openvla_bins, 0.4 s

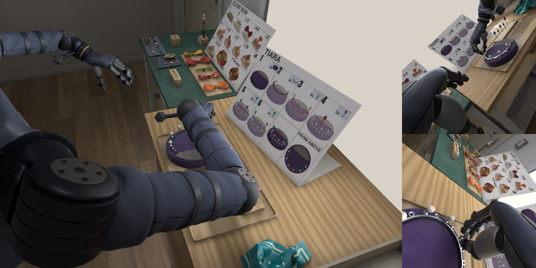R 7 -28 1046, 25 60 76, 4 -79 61, 5, tips 15 38 124, 24 59 126, 7 57 126, -10 41 59, -22 41 53. L -317 -181 1105, 33 76 56, -91 11 39, 96, tips 15 12 123, 21 -106 124, 4 -106 125, -13 -107 122, -28 -104 102. Base. Camera 738, 1 -75 -66

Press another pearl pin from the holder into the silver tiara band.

128 124 127 96 100 154 35 128 124 128 128 131 127 128 131 127 128 128 129 128 128 129 128 128 128 128 128 128 255 128 128 128 128 128 128 128 128 128 128 128 128 128 128 128 128 128 128
